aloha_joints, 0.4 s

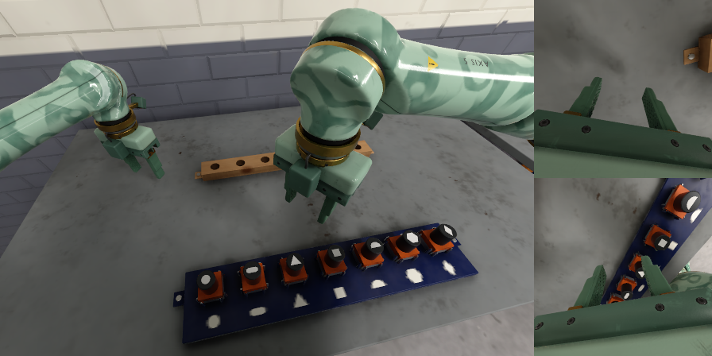R joints 103 26 -79 122 -124 122 95, 373 -65 149, 1 1 -100, -64 -77 -1, 52. L joints 81 49 -67 92 120 -121 -117, 541 296 53, 0 -1 -100, -31 -95 1, 60. Torso joints 269. Base. Head 0 49. Camera 173 0 441, 66 0 -75, 0 -100 0
[1.419, 0.852, -1.170, 1.606, 2.091, -2.119, -2.037, 0.55, 1.802, 0.451, -1.378, 2.134, -2.166, 2.131, 1.654, 0.47, 0.269, 0.000, 0.000, 0.000, 0.001, 0.851]

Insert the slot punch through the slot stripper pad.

[1.419, 0.852, -1.170, 1.606, 2.092, -2.120, -2.036, 0.55, 1.812, 0.553, -1.416, 2.098, -2.165, 2.108, 1.525, 0.47, 0.269, 0.000, 0.000, 0.000, 0.004, 0.851]
